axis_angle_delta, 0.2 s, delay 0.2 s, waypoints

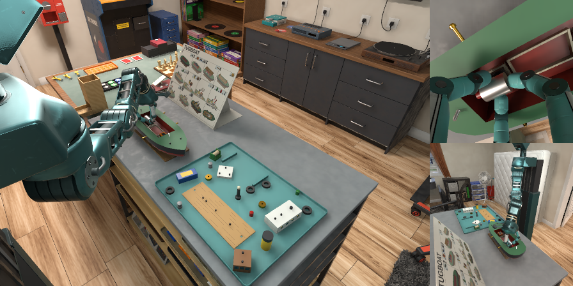R 493 505 910, -4 3 -100, -87 -49 2, 26, tips 0 -24 152, 15 9 151, -19 11 152. Base. Camera 64 -465 1586, 50 60 -63, 76 -65 0

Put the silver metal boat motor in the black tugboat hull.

position: 0.0 0.0 1.5; rotation: -0.98 -0.19 -0.01 0.7; gripper: 2.9; thumb: 0.0 0.0 0.0; index: 0.2 0.2 0.0; middle: -0.1 0.1 0.0
base: 0.0 0.0 0.0
